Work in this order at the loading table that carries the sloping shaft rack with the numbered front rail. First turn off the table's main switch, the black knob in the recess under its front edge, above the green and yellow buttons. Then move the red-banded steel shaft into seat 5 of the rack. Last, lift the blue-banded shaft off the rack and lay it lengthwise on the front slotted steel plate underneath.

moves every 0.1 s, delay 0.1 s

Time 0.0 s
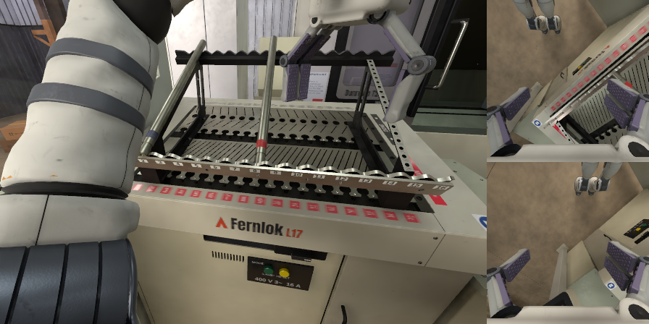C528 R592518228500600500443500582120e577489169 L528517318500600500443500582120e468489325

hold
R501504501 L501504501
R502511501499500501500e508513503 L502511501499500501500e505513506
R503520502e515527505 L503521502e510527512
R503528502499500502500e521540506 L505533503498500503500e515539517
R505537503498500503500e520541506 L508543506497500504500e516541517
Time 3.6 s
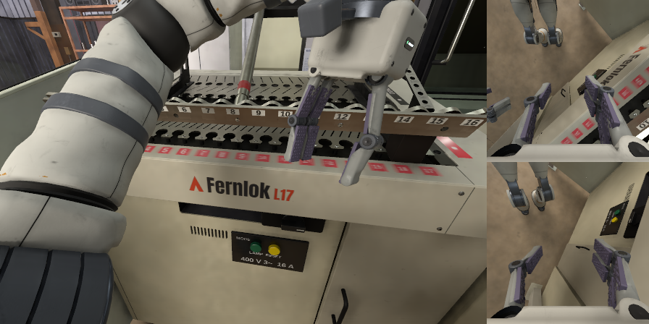C528 R568561272457587523479465591084e590511190 L524529309485598489442500582059e471497329

R467523538506513517494
R468519535505513517500
R469515531505513517495
R468511528504513518500
R468510526503513518495e503524511
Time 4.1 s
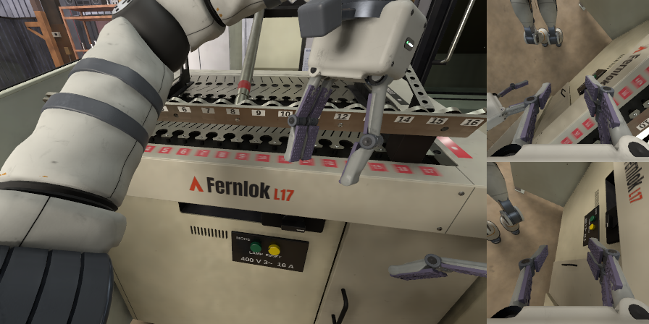C528 R554570287443573538505457590070e592520198 L524529309485598489442500582059e472497329

R469509525502512519500
R470509524502512519495
R472508521502512518500
R475505519501512518496
R476502517501511519500
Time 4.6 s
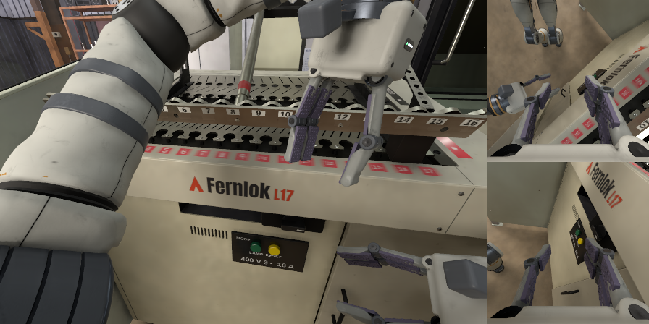C528 R540575299433553552535461585059e593531204 L524530309485598489442500582059e472497329

R477501516500511519496
R478500516500511519500
R479499516499511519495
R480498515499511519500
R483498512499510519496
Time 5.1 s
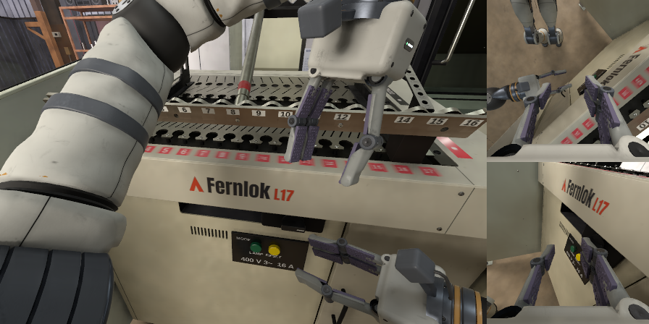C528 R528575308431530565562478576046e592543208 L524530309485598489442500582059e472497329

R484498511498510519500
R486497511498510519496
R487497511498510519500
R488497510498510519496
R490497509497510519500
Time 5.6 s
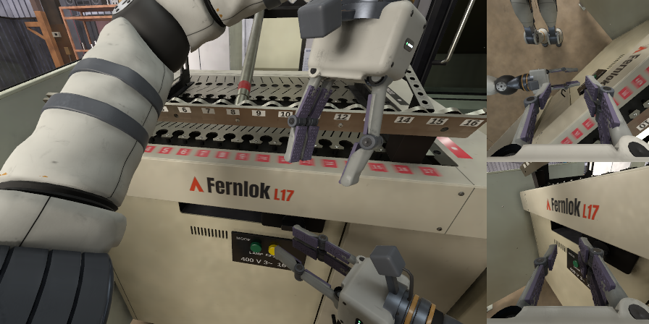C528 R521574313435514575575500566038e589556210 L524530309485598489442500582059e472497329

R491497508497510519496
R492497508497509519500
R494497507498509518500
R497498505498506512500
hold
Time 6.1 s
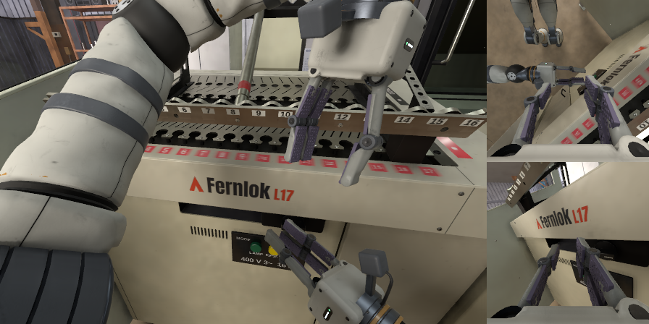C528 R517573317447498585580530551030e583572211 L524530309485598489442500582059e472497329

R499500501500501503500e499502501
R498499502499504508500e494511500
R497498504498507514500
R497498505496509518500
R499500505496509519500
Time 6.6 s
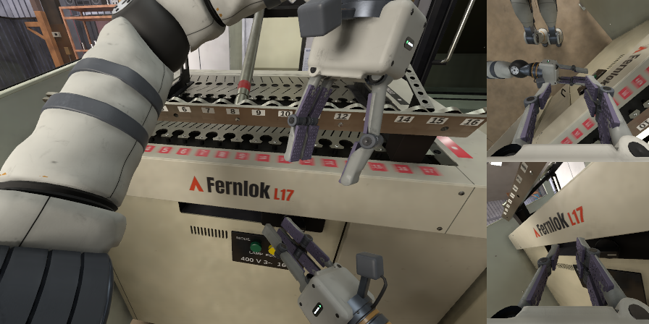C528 R516572319453493588578543545030e580577211 L524529309485598489442500582059e472497329

R500501504496509519500
R501502503497509519500
R502501503497509519500
R503502502496509519500e474525495
R504502501496509519500
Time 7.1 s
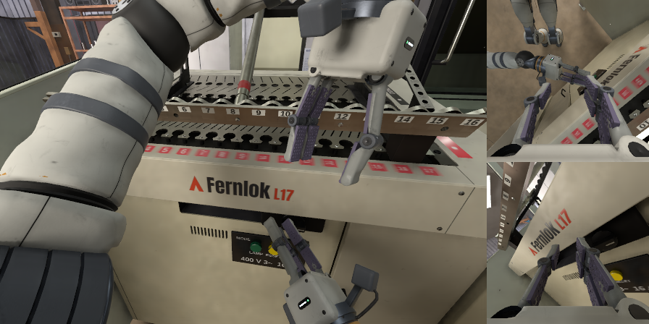C528 R516572321470487595566569531030e569591209 L524529309485598489442500582059e472497329

R504504499496510519500
R505505499496510518500
R505505499496509518500e470519495
R505506499496509518500e470517495
R505507499496510519500e468516495
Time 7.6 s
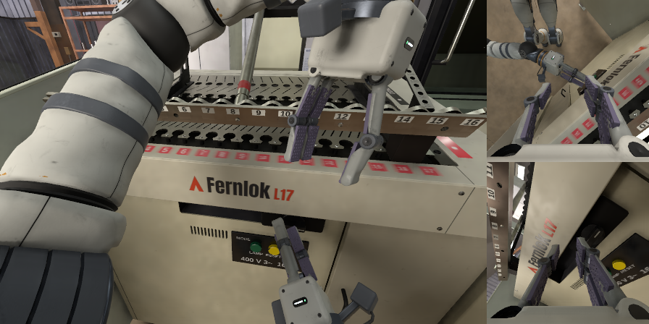C528 R519574320489487599545588516030e555601206 L524529309485598489442500582059e471497329

R505508497496510519500e466515494
R505508496496510519500
R505510495496510518500
R505511495496509517500
R504510494496509516500
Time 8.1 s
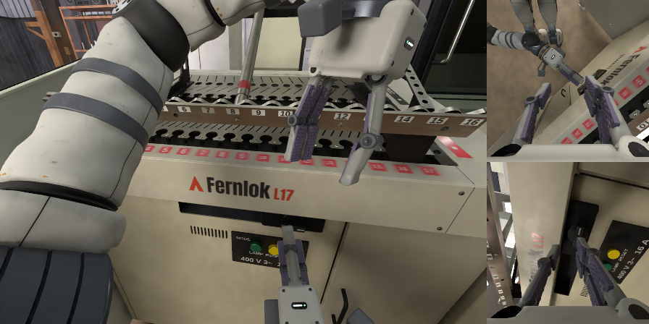C528 R521578319508494600517598505030e540608203 L524529309485598489442500582059e472497329

R503509494497507513500
R502506496498506509500
R502504498499504506500
hold
hold
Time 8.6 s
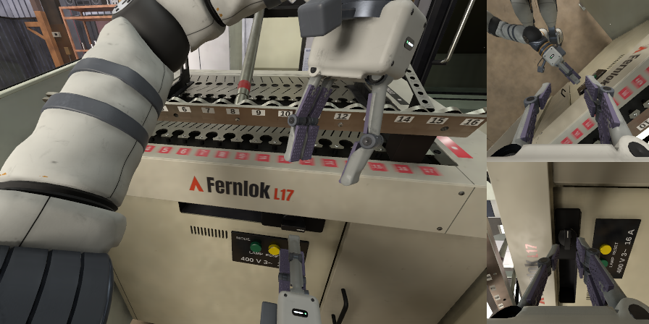C528 R523582317518500598501600500030e528610201 L524529309485598489442500582059e472497329

R500500502
R501501504500499500497
R502500508
R503500511500500500495
R503500513
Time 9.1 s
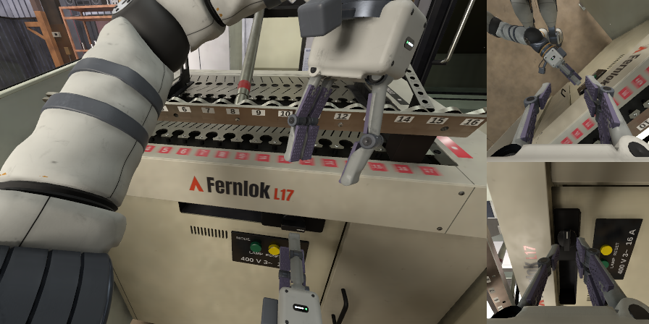C528 R523582319518500598500600500030e528610202 L524529309485598489442500582059e472497329

R503500513e509495512
R504501513e513494513
R504500514499499500500e514494513
R503500514e511494513
R503500513e510494512
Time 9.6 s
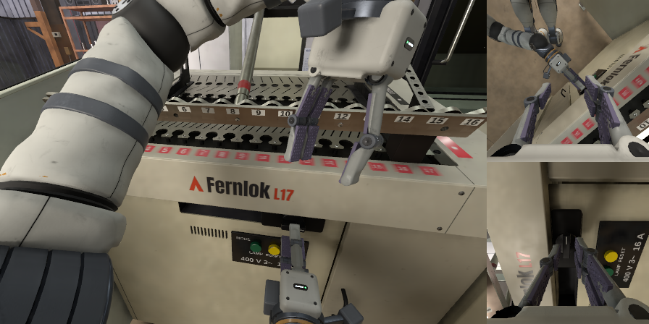C528 R525582325517500598500600500025e532608208 L524529309485598489442500582059e472497329

R503501510500500500500e507495509
R502501507
R501500503
hold
hold
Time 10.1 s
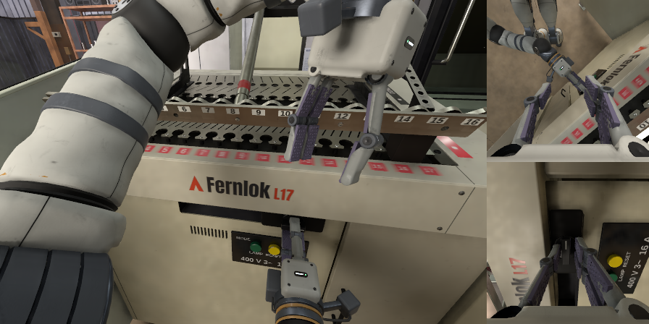C528 R526582329517500598500600500025e534605212 L524529309485598489442500582059e472497329

R500500500
hold
R500499501
R501498503
R501498504500500500483
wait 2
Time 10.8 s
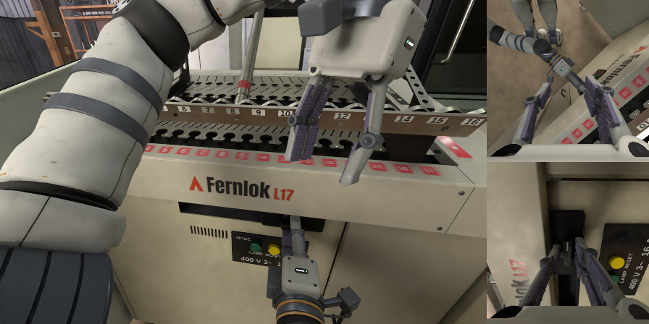C528 R526581330517500598500600500025e535605213 L524529309485598489442500582059e472497329

hold
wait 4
R500500500500500497500
R500500500499500494500
R500500500499500491500
R500500500498500489500
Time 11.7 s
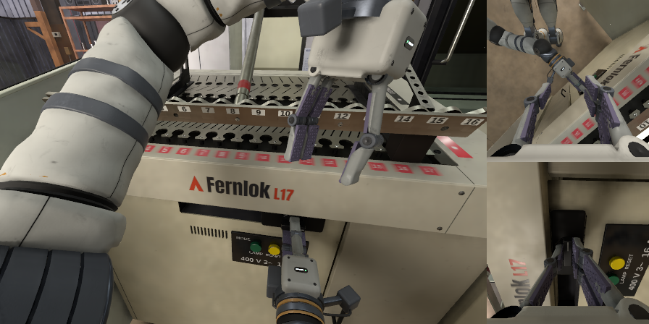C528 R526581330517500598503600499014e535605213 L524529309485598489442500582059e472497329

R500500500498500489500
R500500500498500488500
R500501500498500489500
R499501500498500489500
hold
